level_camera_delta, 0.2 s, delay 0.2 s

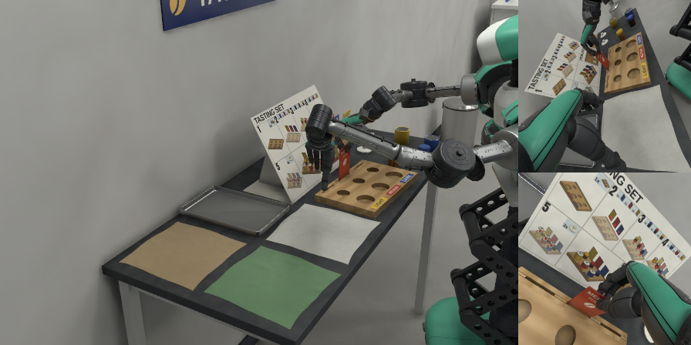R 264 727 1739, -6 100 6, -82 -8 57, 0, tips 14 41 125, 24 54 125, 6 53 126, -10 43 56, -22 42 51. L 160 654 1374, 0 100 0, -16 0 -99, 96, tips 15 12 123, 21 -106 124, 4 -106 125, -13 -107 122, -28 -104 102. Base. Camera 1676, -1 42 91, 100 3 0

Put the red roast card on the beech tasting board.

R500504501t500514495i499494498m500492496r500499500l501500500 L500500500
